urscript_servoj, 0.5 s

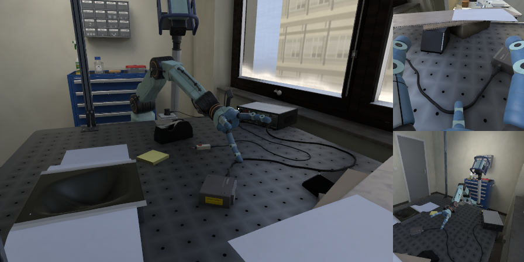R joints -17 35 67 35 -18 85, 840 208 101, 97 13 -21, 1 -87 -50, 142, tips 0 -82 147, 71 41 147, -81 47 141. Torso joints 5. Camera 1463 -157 338, -90 30 -30, 32 95 0
servoj([-0.3019, 0.6144, 1.1760, 0.6047, -0.3071, 1.4863])
rq_move(0)
set_thumb([0.000, -0.082, 0.147])
set_index([0.071, 0.041, 0.147])
set_middle([-0.081, 0.047, 0.141])
set_torso([0.005])

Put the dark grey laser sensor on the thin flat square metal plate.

servoj([-0.2977, 0.4336, 1.4659, 0.5529, -0.3263, 1.5543])
set_middle([-0.093, 0.053, 0.132])
